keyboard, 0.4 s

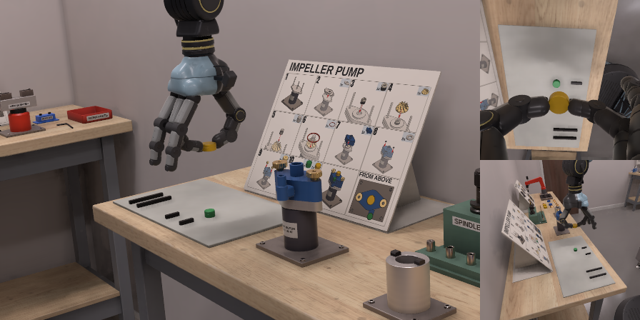R -88 336 1458, 0 100 0, -83 0 -56, 22, tips 0 -26 157, 30 95 176, 0 20 159, -30 94 176. Base. Camera 1334, -2 24 97, 100 8 0

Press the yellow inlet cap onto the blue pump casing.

> d40 r13 s41 x15
